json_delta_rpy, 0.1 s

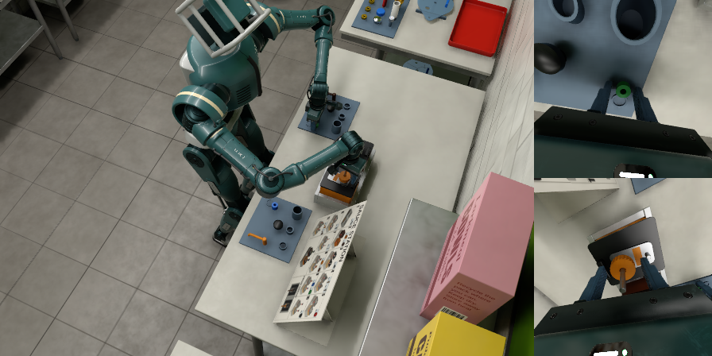R 524 -81 160, 0 1 -100, -98 18 0, 60. L 314 195 22, 0 -1 -100, 0 -100 1, 38. Base. Camera 664 -1018 1679, -22 46 -86, 91 41 -2

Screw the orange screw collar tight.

{"right": {"rotation": {"roll": 0.0, "pitch": 0.0, "yaw": 3.5}}}
